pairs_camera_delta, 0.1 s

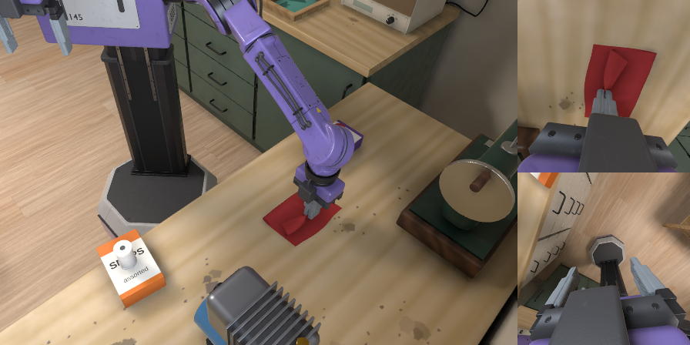R -418 -242 770, -4 65 75, -100 -4 -2, 94. L 119 85 907, -4 65 76, -67 -58 46, 2. Camera 763, 4 -65 -75

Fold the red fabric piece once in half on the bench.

R: position x=+0 y=+0 z=+0 | L: position x=+0 y=+2 z=+2 rotation rx=-0.2 ry=+0.0 rz=-0.1 grip=-1
